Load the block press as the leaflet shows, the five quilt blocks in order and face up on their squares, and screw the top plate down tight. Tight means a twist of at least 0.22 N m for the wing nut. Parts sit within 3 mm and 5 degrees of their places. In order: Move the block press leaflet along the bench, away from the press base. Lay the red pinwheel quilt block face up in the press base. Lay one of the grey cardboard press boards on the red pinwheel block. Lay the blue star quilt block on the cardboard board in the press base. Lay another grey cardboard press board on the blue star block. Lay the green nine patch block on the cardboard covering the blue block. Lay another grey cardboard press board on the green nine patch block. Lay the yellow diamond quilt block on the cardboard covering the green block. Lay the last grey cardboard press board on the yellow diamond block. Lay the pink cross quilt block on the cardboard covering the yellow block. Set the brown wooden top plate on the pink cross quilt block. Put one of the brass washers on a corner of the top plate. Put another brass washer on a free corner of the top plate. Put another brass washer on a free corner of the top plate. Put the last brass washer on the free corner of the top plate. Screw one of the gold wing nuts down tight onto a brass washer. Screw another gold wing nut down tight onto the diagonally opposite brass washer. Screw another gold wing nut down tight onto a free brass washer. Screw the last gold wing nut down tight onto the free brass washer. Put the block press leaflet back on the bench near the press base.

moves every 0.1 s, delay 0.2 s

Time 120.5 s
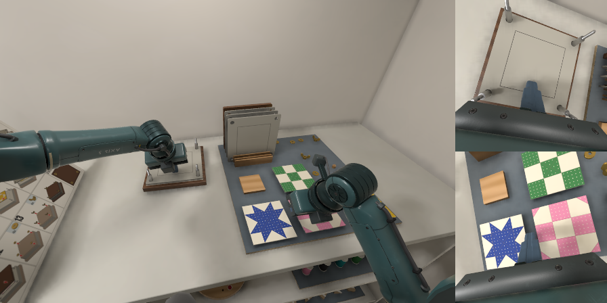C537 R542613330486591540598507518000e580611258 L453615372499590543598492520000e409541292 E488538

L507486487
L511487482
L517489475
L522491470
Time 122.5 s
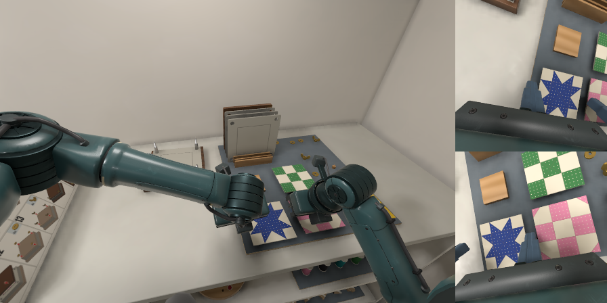C537 R542613330486591540598507518000e580611258 L504613324500590543598491520000e432537297 E488538

L502503499
L501501499
hold
hold
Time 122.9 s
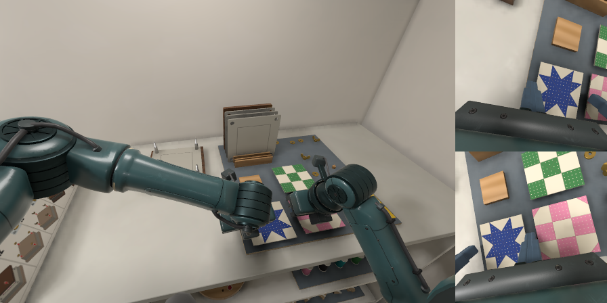C537 R542613330486591540598507518000e580611258 L506615322500590543598491520000e435539297 E488538

hold
R500501500 L500501500
R499502500500500501500
R499504500 L501502501
R499505500 L501503501500501501500
R498506500 L501504500
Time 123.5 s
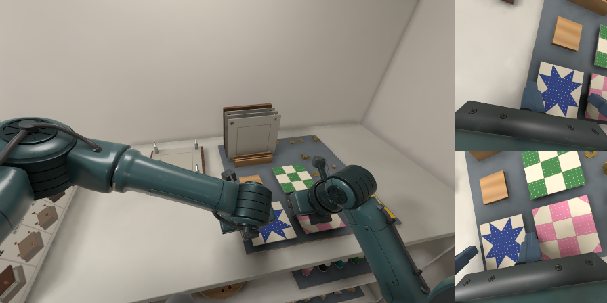C537 R542614330485591540598508518000e580611257 L506615322500590543598491520000e435540297 E488538

R499506500500501500500 L501504500
R500506500 L500504500
R500506500 L500505500
R500505499 L500505500
